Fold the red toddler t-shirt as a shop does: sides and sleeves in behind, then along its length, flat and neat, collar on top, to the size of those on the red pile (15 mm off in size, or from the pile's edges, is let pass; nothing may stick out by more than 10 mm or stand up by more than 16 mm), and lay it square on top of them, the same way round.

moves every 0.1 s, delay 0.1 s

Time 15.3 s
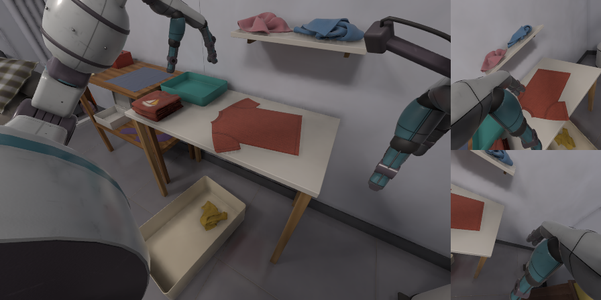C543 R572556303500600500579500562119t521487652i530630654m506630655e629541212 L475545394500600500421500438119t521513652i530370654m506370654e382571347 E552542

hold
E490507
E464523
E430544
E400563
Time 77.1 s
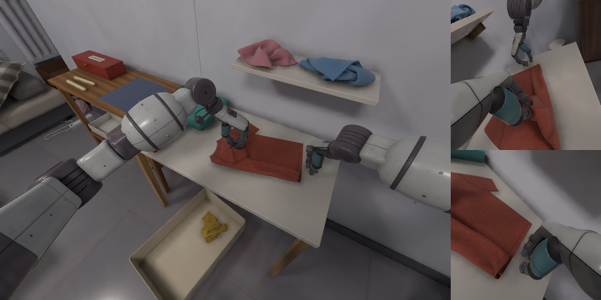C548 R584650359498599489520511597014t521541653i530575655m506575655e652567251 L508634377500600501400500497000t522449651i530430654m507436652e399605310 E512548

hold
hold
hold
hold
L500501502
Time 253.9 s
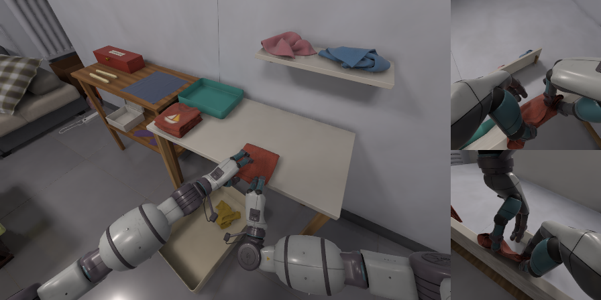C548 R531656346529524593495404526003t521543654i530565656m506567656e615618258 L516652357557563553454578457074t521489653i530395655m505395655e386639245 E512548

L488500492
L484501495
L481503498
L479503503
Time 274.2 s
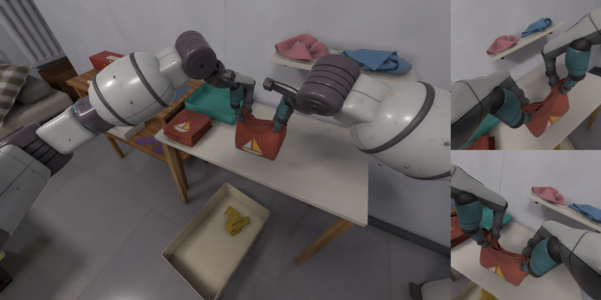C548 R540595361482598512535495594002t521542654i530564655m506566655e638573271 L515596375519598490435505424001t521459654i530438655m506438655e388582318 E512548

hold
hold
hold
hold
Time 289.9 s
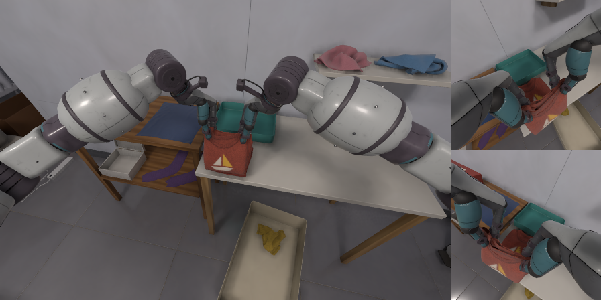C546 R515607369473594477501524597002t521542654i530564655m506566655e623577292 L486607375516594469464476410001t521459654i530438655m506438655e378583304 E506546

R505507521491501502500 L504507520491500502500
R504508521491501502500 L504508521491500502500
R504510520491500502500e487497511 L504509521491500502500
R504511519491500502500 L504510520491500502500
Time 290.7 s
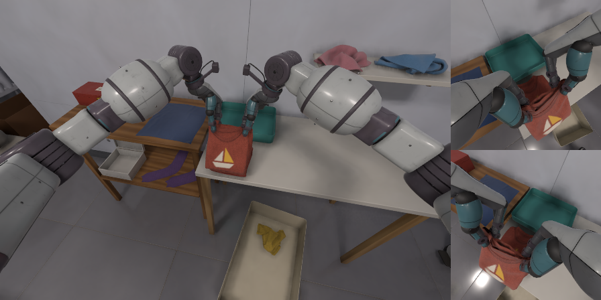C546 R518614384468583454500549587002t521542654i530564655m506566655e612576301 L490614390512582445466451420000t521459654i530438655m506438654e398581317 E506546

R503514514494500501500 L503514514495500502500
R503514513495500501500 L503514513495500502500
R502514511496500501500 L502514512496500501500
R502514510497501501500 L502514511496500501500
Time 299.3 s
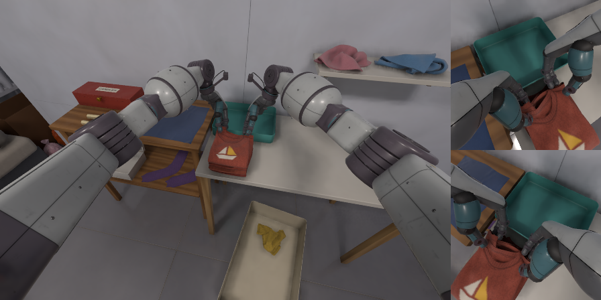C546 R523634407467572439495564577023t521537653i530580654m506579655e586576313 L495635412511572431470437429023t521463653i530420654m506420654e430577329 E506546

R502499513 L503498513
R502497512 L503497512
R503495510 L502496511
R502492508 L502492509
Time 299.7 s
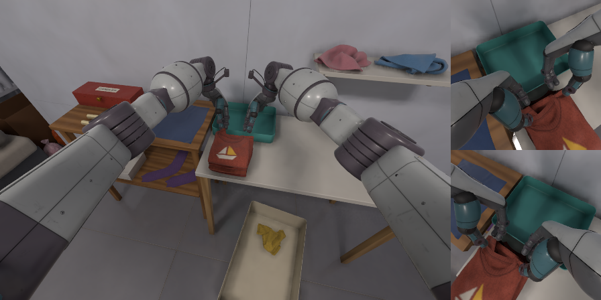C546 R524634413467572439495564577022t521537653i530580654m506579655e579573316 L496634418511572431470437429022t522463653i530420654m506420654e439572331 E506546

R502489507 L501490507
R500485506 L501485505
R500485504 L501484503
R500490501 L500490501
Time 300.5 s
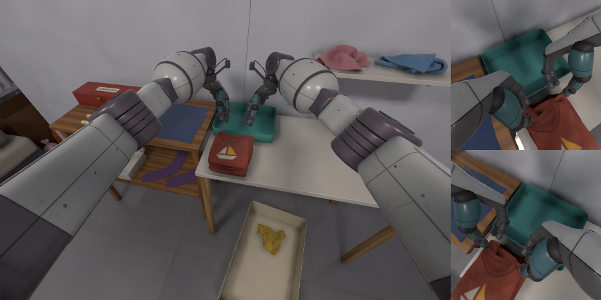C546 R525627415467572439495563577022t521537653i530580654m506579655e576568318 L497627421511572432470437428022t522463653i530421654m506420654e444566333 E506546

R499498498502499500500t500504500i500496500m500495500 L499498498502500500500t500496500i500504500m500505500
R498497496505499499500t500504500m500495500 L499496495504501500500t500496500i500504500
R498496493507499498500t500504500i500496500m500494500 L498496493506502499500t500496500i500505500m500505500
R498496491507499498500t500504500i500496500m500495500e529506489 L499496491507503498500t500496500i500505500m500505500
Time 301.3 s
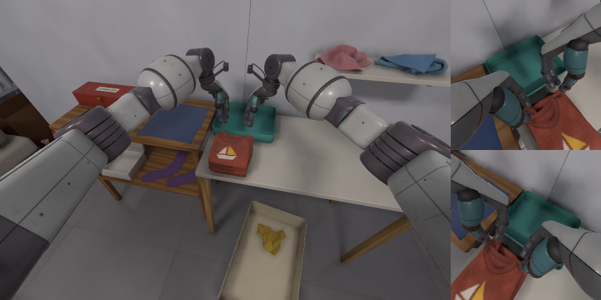C546 R524625411472583452495549587006t522545653i530572654m506570655e592572312 L496625416509583445465451420007t522456653i530428654m505428654e424574329 E506546

R497499487511498498500t500499500i500501500m500500499 L497498488511504497500t500499500i500501500m500501500
R497499487511498498500t500503499i500498499m500499499 L497499487511504498500t500494499i500504499m500501500
R496501485512498497500t501506498i500495499m500498499 L498500486512504498500t501488496i500507497m500504498
R496501485512497497500t501512497i499492498m500496499 L498501485512504498500t501488496i500508497
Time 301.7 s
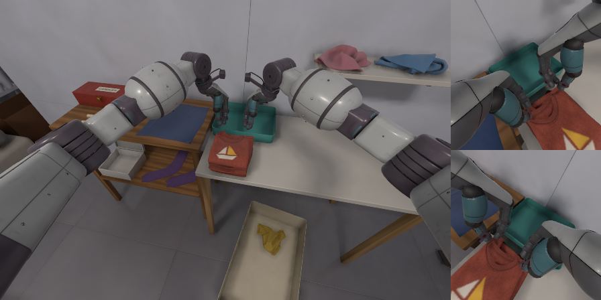C546 R523625406477591466494533594002t522547652i530570654m506569654e603575306 L494624412508591459459466415001t522452652i530432654m506430654e411579323 E506546

R496503485511497496500t501509497 L497503485512503499500t500504501i500497501m500499500
R496505485511497496500 L497505485512503499500t500501501i500499501m500499501
R496507486511497496500t499493502i500503501m500504501 L497507485512503499500t501496499i500503499m500500501
R497508487510497496500m500505502e514504489 L497509487511503499500t501492497i500505498m500502499e476508484
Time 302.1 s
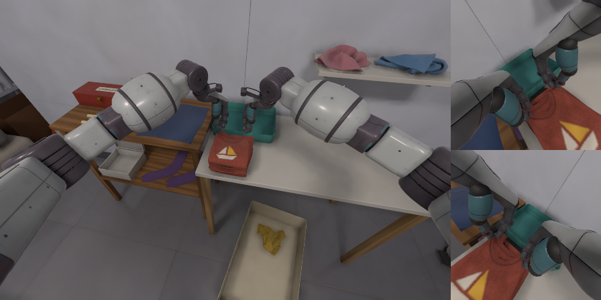C546 R521627400483597482492517598000t522553651i529568653m506566653e611578300 L493626406508597476455482413000t522450652i530432654m506431654e399584316 E506546

R497509490509497497500t500494502 L498510489510503499500t499505502i500497501m500499501
R498511492508497497500m500501501 L499510492509502499500m500498501
R499514494506498498500 L499513494506501499500
R499514497504500499500 L500515496504501499500
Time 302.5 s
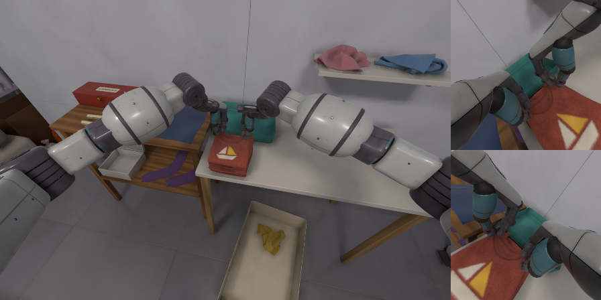C546 R521631397489599494488504599004t521546653i529570654m506570655e616581296 L493630402508599490452496413002t521453653i530430654m506430654e390588310 E506546

R500515498503500500500 L499515497503501499500
R499514498503500500500 L499514498503500500500
R500508499 L500508499
hold
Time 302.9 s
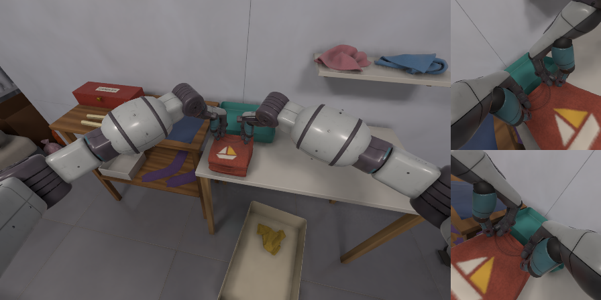C546 R520636396489599499488500599004t521546653i529570654m506570655e617585293 L492636401509599495451500413004t521454654i530430654m506430654e388591307 E506546

hold
hold
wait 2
R501501501 L500500502
R501501502 L501500503
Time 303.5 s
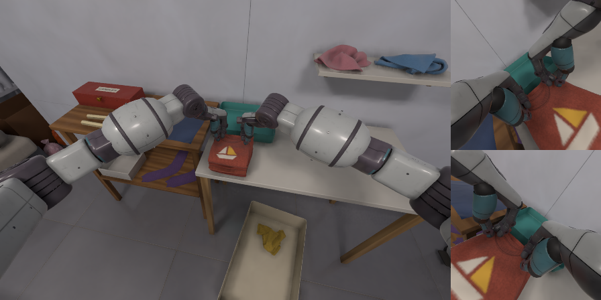C546 R520636396489599499488500599004t522546653i529570654m506570655e617585293 L492636402509600495451500413004t521454654i530430654m506430654e388592307 E506546

R502500503 L503500504
R503500503 L503500504
R503500503m500501499 L502501504
R502500503 L502501504
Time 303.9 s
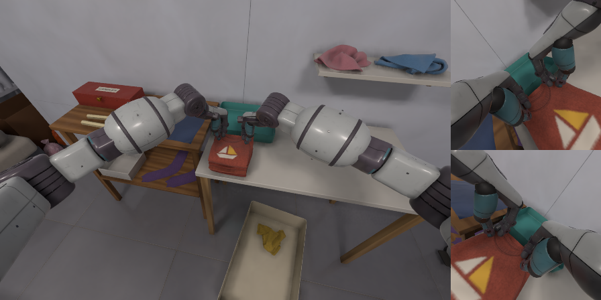C546 R521637397489599499488500599004t522546653i529570654m506570655e617585293 L493636403509600495451500413004t521454654i530430654m506430654e390592308 E506546

R501500502m500501500
Rm500500501
hold
hold
hold
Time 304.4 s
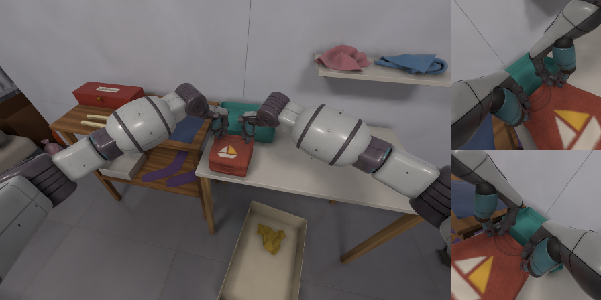C546 R522636398489599499488500599004t522546653i529570654m506570655e617585293 L494636404509600495451500413004t521454654i530430654m506430654e391592308 E506546

R501500501 L501500501
R502501502t499500501 L502500503
R502501504 L503500504
R502501504t499500500 L503501505
R502500504 L502501505
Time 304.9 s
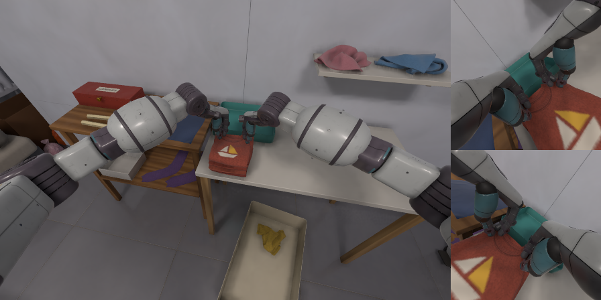C546 R522637399489599499489500599004t521545654i529570654m506570655e617585293 L495636405509599495451500413004t521454654i530430654m506430654e392592309 E506546

R502500503 L502500504
hold
R501500500
hold
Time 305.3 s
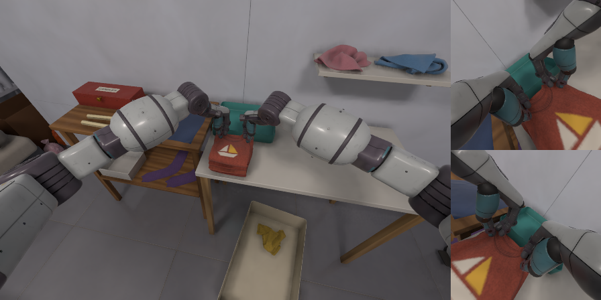C546 R523637400489599499488500599004t521545653i529570654m506570655e616585293 L495636406509599495451500413004t521454654i530430654m506430654e393592310 E506546

Rt501500500
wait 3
R500497500 L500498500
R500494500 L500494500
R500489501e502491503 L500489500
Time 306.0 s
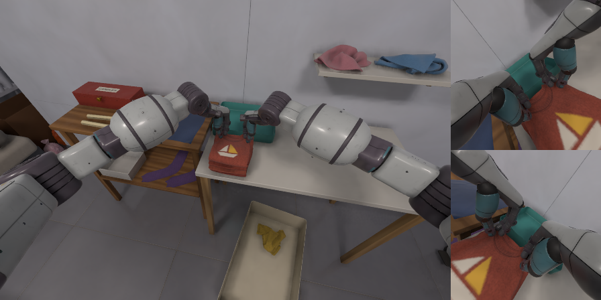C546 R523636400489599499488500599004t522545653i529570654m506570655e617585293 L495636406509600495451500413004t521454654i530430654m506430654e393592310 E506546

R500486500 L500486500
R500480500 L499482500
R499478499 L498479499
R499476500 L498478499e495488503
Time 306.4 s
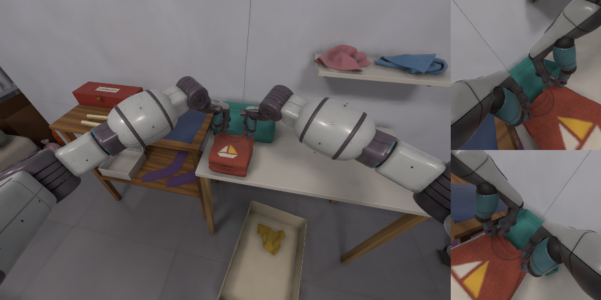C546 R523631400489599499489499599004t522545653i529570654m506570655e617581294 L495630406509600495451500413004t521454654i530430654m506430654e392590311 E506546

R499478500 L497480498
R499482500 L498484499
R499488500 L499489499
R499494500
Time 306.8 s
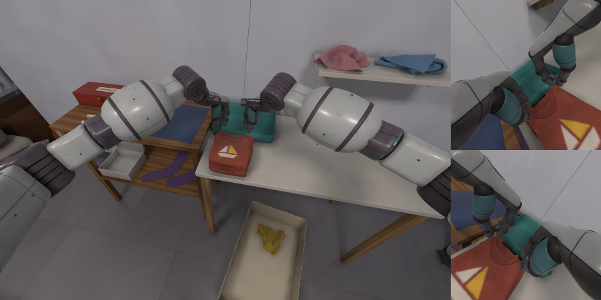C546 R523622400489599499489499599004t522545653i529570654m506570655e618578296 L494622406509600495451500413004t521454654i530430654m506430654e391586312 E506546

L500498500
hold
hold
R499500498501498500500 L497498499501500499500t501501499i500499500m500499500
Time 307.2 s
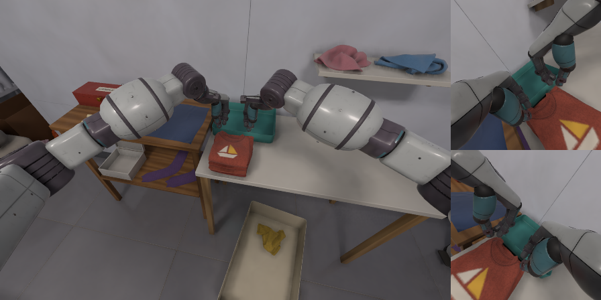C546 R523620399489599499488500599004t522545653i529570654m506570655e618577296 L494621405509599495451500413004t521454654i530430654m506430654e391585312 E506546

R498500496502495501500 L493496497t501505499i500495500m500495500
R498500494503493501500 L490495495502500500500t500508500i500492500m500492500
R498500493503492502500 L490494495503501500500t500511500i500490500m500490500
R498500492503491502500 L488494494503501499500t500511500i500489500m500489500
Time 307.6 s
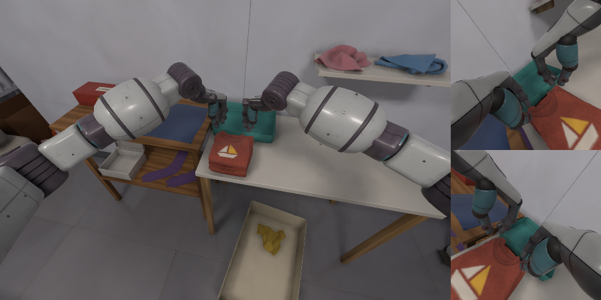C546 R522620398488599502481496598004t522545653i529570654m506570655e619578294 L491619404509600497451502413016t521460653i530424654m506424654e388585310 E506546

R497501491504490502500 L487493494503500499500t500511500i500490500m500489500
R496500491504490503500e512500491 L485492493503500499500
R496501490504489503500 L485491492504501499500
R495500489505488503500 L483492491504501499500t500501500
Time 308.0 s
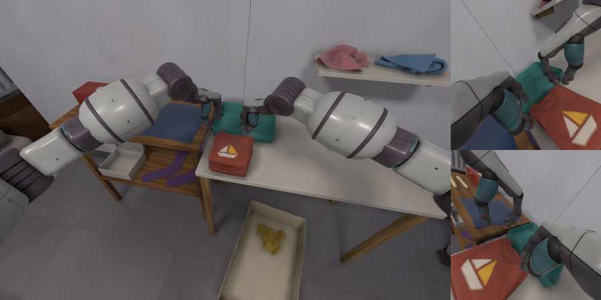C546 R520620394485599505468490594004t522545653i529570654m506570655e624579291 L486615402511599502450507413039t521472653i530413654m506412654e381585306 E506546

R495501489505487503500 L483493491504500499500
R495501488505487504500 L483494490504500499500
R494501488505486504500 L482495490504500499500e478494484
R494501488506486504500 L481496489505501499500
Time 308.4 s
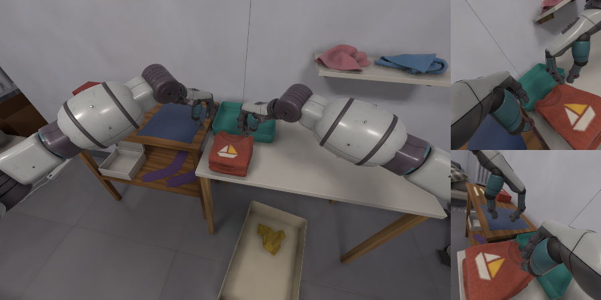C546 R518620389479597509451481585004t522545653i529570654m506570655e628579286 L479612398512599509450514414040t521472653i530412654m506411654e373584300 E506546

R494501488506486504500 L481497489505501499500
R493502487505486504500 L481497488505501499500
R493502488505486503500 L481497488505500499500
R493503488505486503500 L482499487505500499500
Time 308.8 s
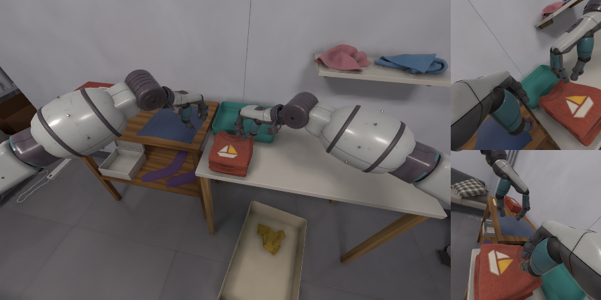C546 R515620384472595513436472572004t522545653i529570654m506570655e631580283 L471611393513598517449521416040t521472653i530412654m506411654e364582292 E506546

R493503488505486504500 L482498488506500499500
R493503489505486504500e502502496 L482498488505501499500
R493503490505487503500 L482499488505501499500
R493503490505487503500 L483499488505500499500
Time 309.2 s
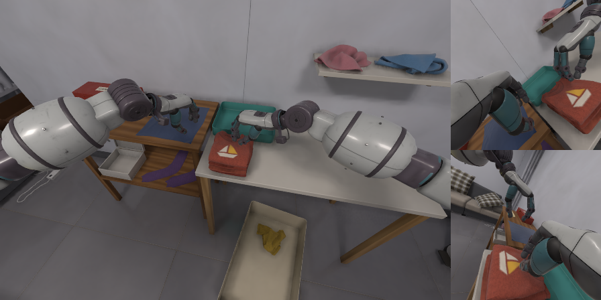C546 R511622380466593514425463555004t522545653i529570654m506570655e633582281 L463610389514596524449528419040t521472653i530412654m506411654e355581283 E506546

R493504489504488503500 L485500488505500499500
R493504490504489503500 L486499489504500499500
R494504491504489503500 L486500489504501499500
R494504492503490502500 L487500491504501499500
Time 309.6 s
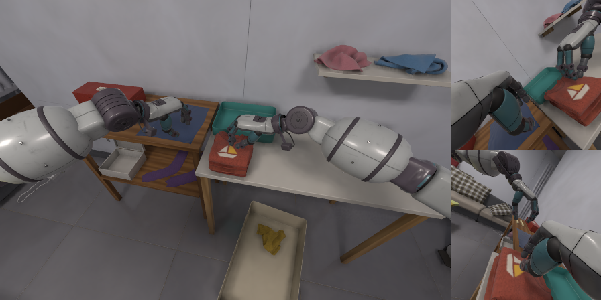C546 R508623375459590515418457539004t522545653i529570654m506570655e632586279 L457609384516594531450535421040t521472653i530412654m506411654e348578274 E506546

R494503493503492502500 L489500492503500499500
R495503494503493501500 L490501493502500499500
R497502495502494501500 L493501493502500499500
R498500497501496501500 L496500496
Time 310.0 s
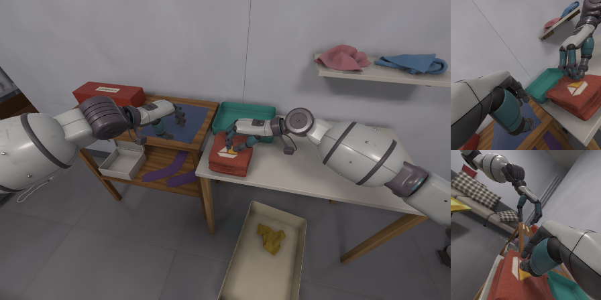C546 R506624372456589514416454527004t522545653i529570654m506570655e630591278 L452609381517592535450539423040t521472653i530412654m506411654e343575267 E506546

L499500499
hold
hold
hold
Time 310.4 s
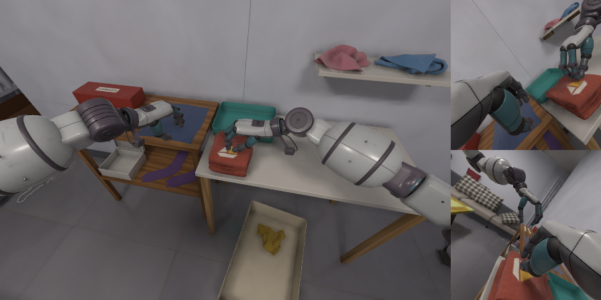C546 R506624372455588513415453525004t522545653i529570654m506570655e629592278 L452609380517592536450540423040t521472653i530412654m506411654e342575265 E506546

R500500500
L499500500
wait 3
Rt505502500i501506502m500501500
Rt532514496i502531504m499519506
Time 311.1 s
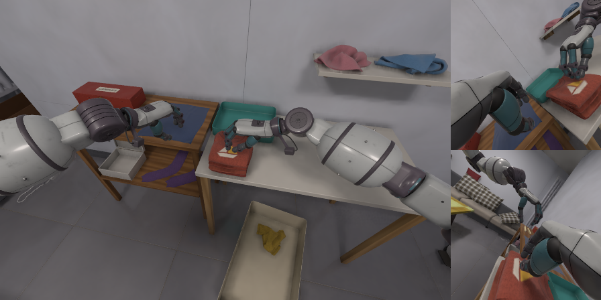C546 R506624372455588513415453525004t522545653i529570654m506570655e629592278 L452609380517592536450540423040t521472653i530412654m506411654e342575265 E506546

Rt554534481i505574491m499554506
Rt554553462i506586474m500593489
Rt526561449i505567466m501588473
Rt497551455m502559468
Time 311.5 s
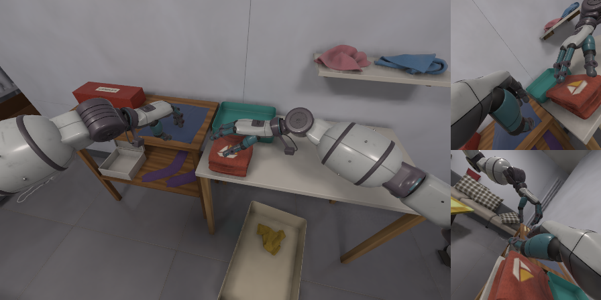C546 R506624372455588513415453525043t585587627i535654641m505647656e629592278 L451609380517592536450540423040t521472653i530412654m506411654e342575265 E506546

Rt487529475i501511489
Rt490511491i501507492m501510489
Rt494503499m500505494
R500502501
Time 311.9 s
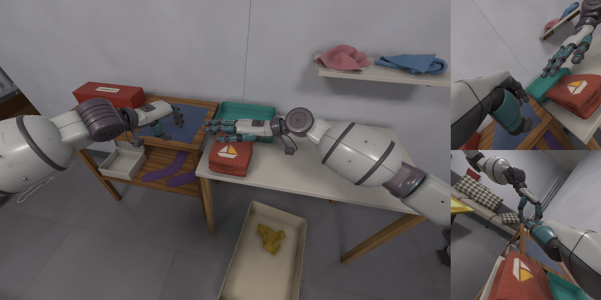C546 R506624372455588513415453525034t575627592i537675622m506687628e629592278 L452609380517592536450540423040t521472653i530412654m506411654e342575265 E506546

R499506504t498501500
R498510506500500501500e495504502
R498512508
R499514508501500502500
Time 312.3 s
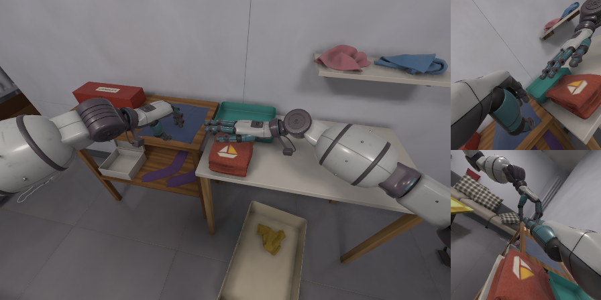C546 R505627374454588513416452524035t573628592i538677619m506689626e627593278 L451610380517592536450540423040t521472653i530412654m506411654e342575265 E506546

R499517508
R498519508501500502500
R498518508501500502500
R499521506500501502500
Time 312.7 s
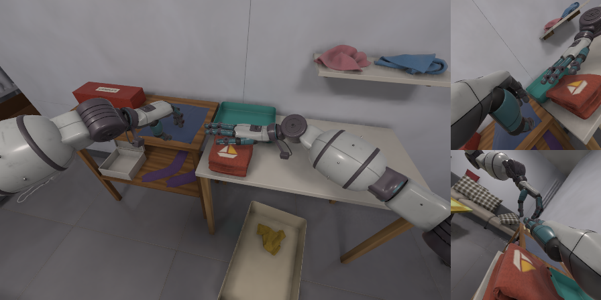C546 R504634377451586514417449524035t573628592i538677619m506689626e623598279 L452610380517592536450540423040t521472653i530412654m506411654e342575265 E506546

R499520506501501502500
R500522504e492511498
R500521503501500501500e493509499
R500520502
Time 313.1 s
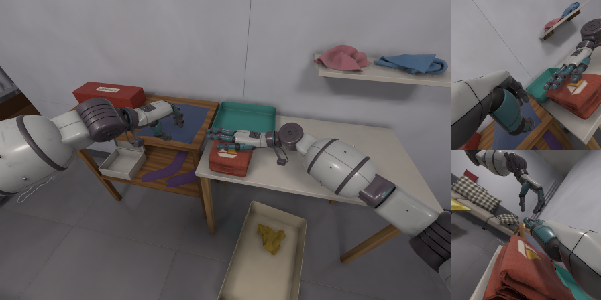C546 R504642380449585515418447524035t573628592i538677619m506689626e619604277 L452610380517592536450540423040t521472653i530412654m506411654e342575265 E506546

R500520501
R501518501
R501517500
R500515500
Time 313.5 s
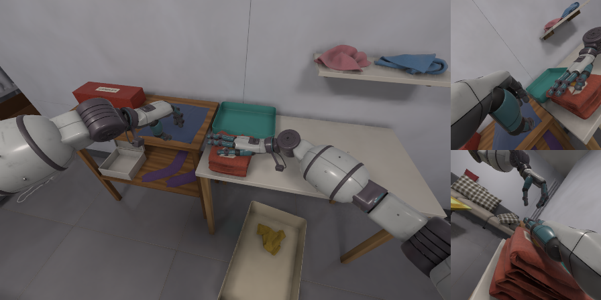C546 R504651380449585515419447524035t573628592i538677619m506689626e617608276 L452609380517592536450540423040t521472653i530412654m506411654e342575265 E506546

R499511500
R500509500
hold
R500501500
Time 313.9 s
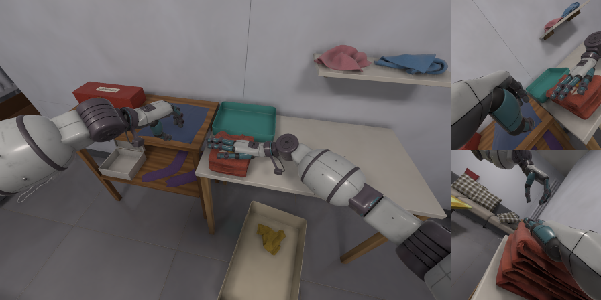C546 R504655380449585515419447524035t573628592i538677619m506689626e615611275 L452609380517592536450540423040t521472653i530412654m506411654e342575265 E506546

hold
hold
R501503500499500498500
R502505500499500496500
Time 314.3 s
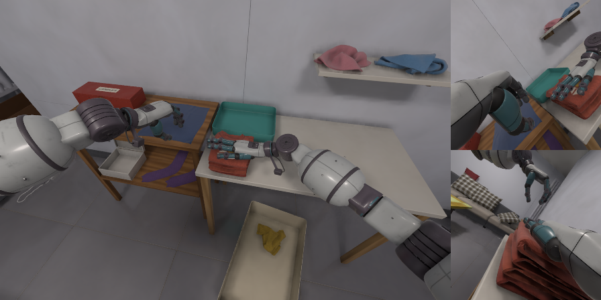C546 R504655380449585515419447524035t573628592i538677619m506689626e614611275 L452609380517592536450540423040t521472653i530412654m506411654e342575265 E506546

R503505500499500496500
R502505499499500497500t500500499
R501505499499500498500
R501504499499500498500t500500499
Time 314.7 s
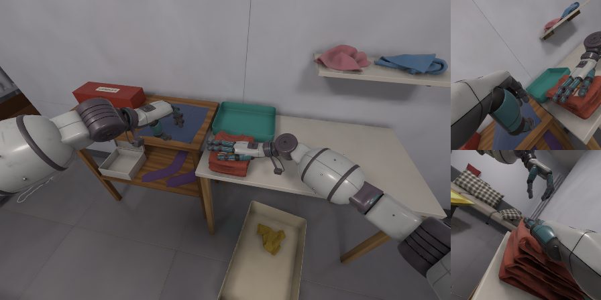C546 R505657380454588514416452525035t572628592i538677619m506689626e615609277 L451609380517592536450540423040t521472653i530412654m506411654e342575265 E506546

R501502500e502496503
Re501497502
hold
R499501500t500500501
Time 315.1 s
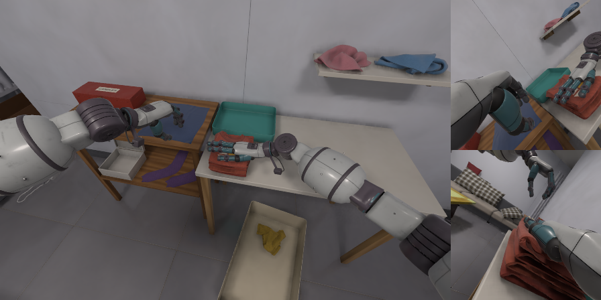C546 R505658380455588513415453525035t572628591i538677619m506689626e616608277 L452609380517592536450540423040t521472653i530412654m506411654e342575265 E506546

L500500500
R500503500
R500504500
hold
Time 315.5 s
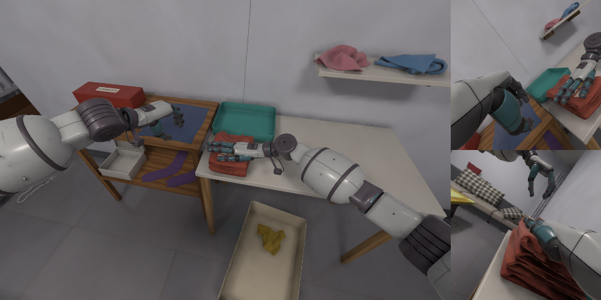C546 R505659380455588513415453525035t573628592i538678619m506689626e615608277 L452609380517592536450540423040t521472653i530412654m506411654e342575266 E506546

Rt499500500
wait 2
R500504500
R500505500
R500505500
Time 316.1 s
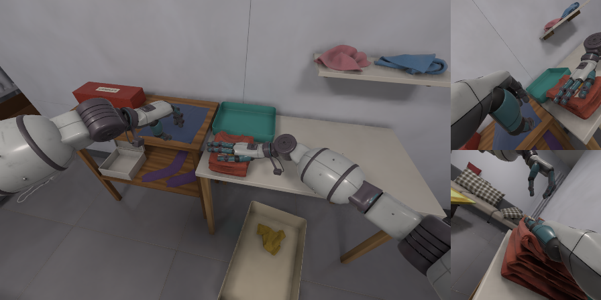C546 R505659380455588513415453525035t572628591i538678619m506689626e615609277 L452609380517592536450540423040t521472653i530412654m506411654e342575266 E506546

Rt501500501
hold
hold
Ri500499501
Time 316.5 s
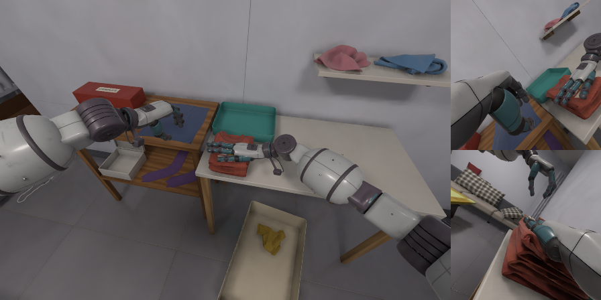C546 R505659380455588513415453525035t574628591i538678619m506689626e615609277 L451609380517592536450540423040t521472653i530412654m506411654e342575266 E506546

Rt500500501
R500506500t500499501
R500507500
Rt499500501
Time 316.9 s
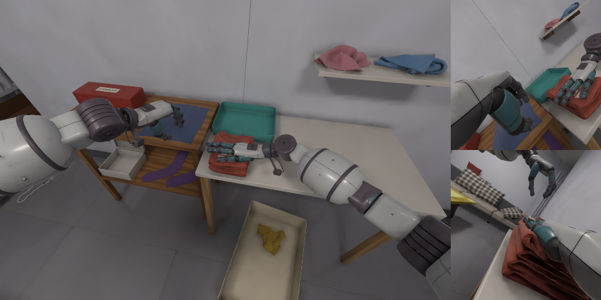C546 R505660380455588513415453525035t575627591i537677620m506689626e615609277 L452609380517592536450540423040t521472653i530412654m506411654e342575266 E506546

hold
Rt497501501
hold
hold
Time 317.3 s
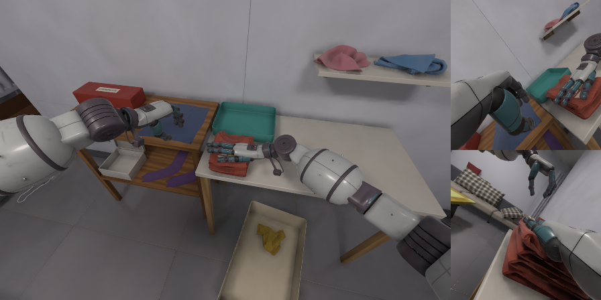C546 R505660380455588513415453525035t574628591i537677620m506689625e615609277 L451609380517592536450540423040t521472653i530412654m506411654e342575266 E506546

Rt498500501
Ri500501500
Rt500499501
Rt500499501
Ri500500499
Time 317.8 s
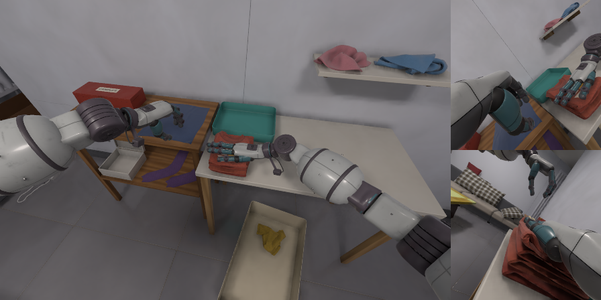C546 R505660380455588512415453525035t572628592i538678619m506689625e615609278 L452609380517592536450540423040t521472653i530412654m506411654e342575266 E506546

Ri500501498
R500504500i500499500
R500500500
R501497500
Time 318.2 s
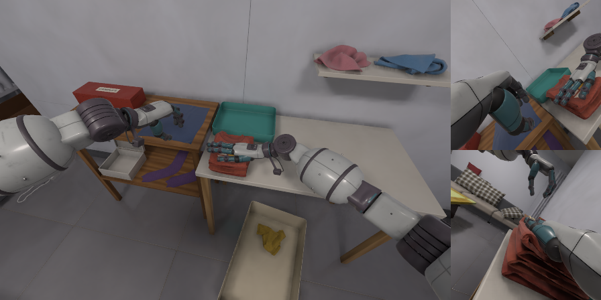C546 R505660380455589512415454525035t572628592i538678618m506689625e615609278 L452609380517592536450540423040t521472653i530412654m506411654e342575266 E506546

R501494500t501500501
R500490500
R500485500e506493502
R500482500e507490503
